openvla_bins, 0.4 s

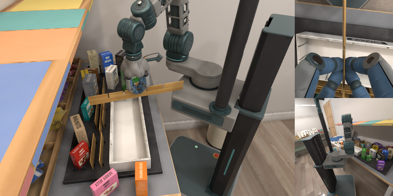R -42 -37 875, 5 72 69, -52 61 -60, 4, tips 0 -11 157, 12 0 157, 0 11 157, -11 0 156. Base. Camera 704, -1 -79 -62

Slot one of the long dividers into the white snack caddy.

112 148 124 116 46 57 0 128 128 128 128 128 128 128 128 128 128 128 128 128 128 128
